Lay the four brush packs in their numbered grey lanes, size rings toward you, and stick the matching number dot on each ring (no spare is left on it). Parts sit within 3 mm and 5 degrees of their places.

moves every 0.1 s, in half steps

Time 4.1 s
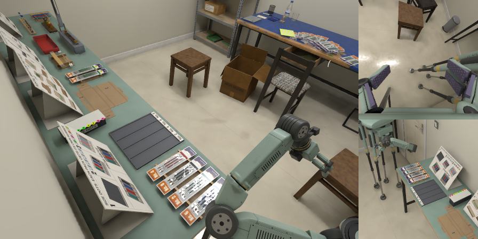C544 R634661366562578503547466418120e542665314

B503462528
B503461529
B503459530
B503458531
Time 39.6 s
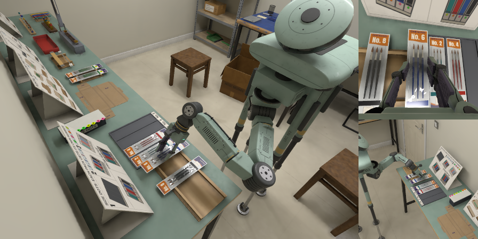C544 R492695398454585474435488575043e583673356

R430502577500502500500
R432502575
R428502579
R430502577500502502500
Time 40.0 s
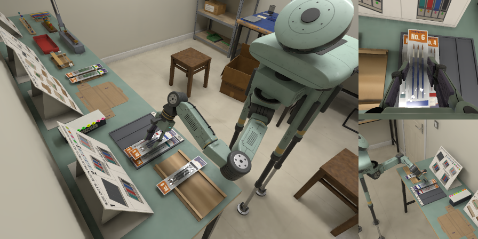C544 R477695416454585474435488575043e562669366

R432506575
R432512573
R445516559e449494545
R461518541
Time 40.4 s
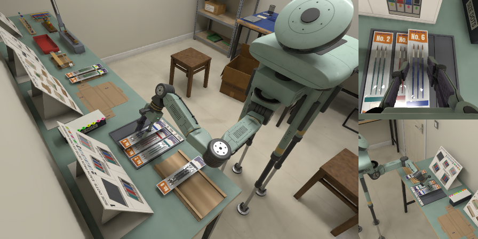C544 R463698431454585474435488575043e546667378

R478516524
R486512514
R494504506
hold
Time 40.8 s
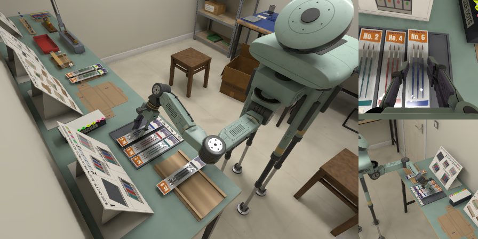C544 R460700435453585474436488576043e543668382

R500500500
hold
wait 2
R500508500
R500514500
